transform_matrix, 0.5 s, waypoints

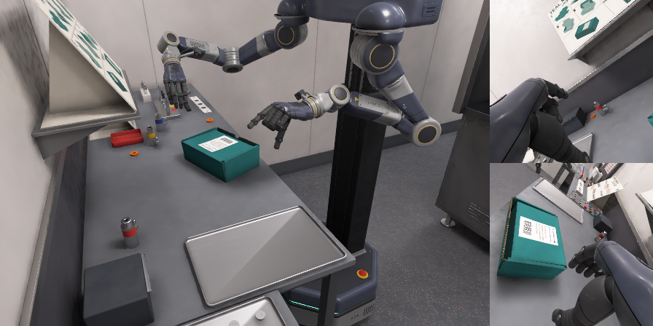R 516 -239 172, 3 17 -99, 16 97 17, 66, tips 15 7 124, 21 88 125, 4 88 125, -13 88 122, -27 88 109. L 399 173 182, 70 4 -71, -71 -4 -71, 72, tips 15 12 123, 15 -106 124, 7 -43 74, -10 -40 66, -21 -39 60. Base. Camera 784 904 570, -35 -79 -50, -91 42 -4
right matrix: -0.986 0.165 0.028 0.516 0.167 0.972 0.168 -0.239 0.000 0.170 -0.985 0.172; gripper: 0.066; thumb: 0.015 0.007 0.124; index: 0.021 0.088 0.125; middle: 0.004 0.088 0.125; ring: -0.013 0.088 0.122; little: -0.027 0.088 0.109
left matrix: 0.053 -0.707 0.705 0.399 -0.999 -0.038 0.036 0.173 0.001 -0.706 -0.708 0.182; gripper: 0.072; thumb: 0.015 0.012 0.123; index: 0.015 -0.106 0.124; middle: 0.007 -0.043 0.074; ring: -0.010 -0.040 0.066; little: -0.021 -0.039 0.060
base: 0.000 0.000 0.000

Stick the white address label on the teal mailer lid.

right matrix: -0.987 0.161 0.028 0.516 0.163 0.973 0.164 -0.242 0.000 0.166 -0.986 0.172; gripper: 0.068; thumb: 0.015 0.006 0.124; index: 0.021 0.089 0.125; middle: 0.004 0.089 0.125; ring: -0.012 0.088 0.122; little: -0.028 0.091 0.108
left matrix: 0.060 -0.705 0.707 0.399 -0.998 -0.039 0.046 0.173 -0.005 -0.708 -0.706 0.183; gripper: 0.071; little: -0.021 -0.039 0.059
